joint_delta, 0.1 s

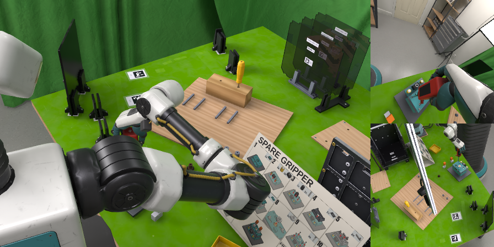R joints -1 54 123 73 -73 -22, 396 -298 269, 1 2 -100, 64 77 2, 34, tips 0 22 122, 22 68 125, 6 76 126, -13 65 122, -28 67 109. Torso joints 461. Base. Camera -435 -99 1088, 69 -31 -66, -38 -92 3

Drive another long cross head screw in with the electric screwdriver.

R503528513517507525486t516538487i499481494m499483495r500498499l500500500 B500500500
